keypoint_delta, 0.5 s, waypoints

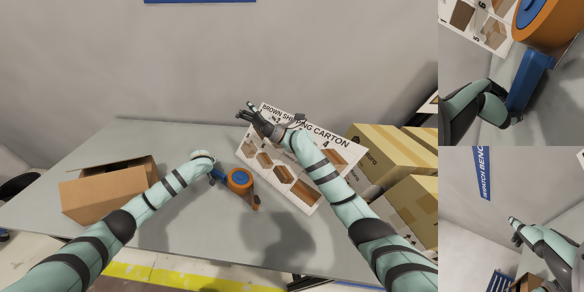R 72 238 417, -89 -37 -25, -32 15 93, 0, tips 54 81 67, 19 68 88, 4 71 93. L -58 540 460, -35 91 24, -58 0 -81, 16, tips 12 -24 104, 15 -52 105, 4 -52 105. Base. Head 0 33. Camera 566, 0 66 76, 100 0 0

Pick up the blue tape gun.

R500500500t500500500i500501500m500500500 L517425487507499515490499491t505469485i501520491m500513495 E501500
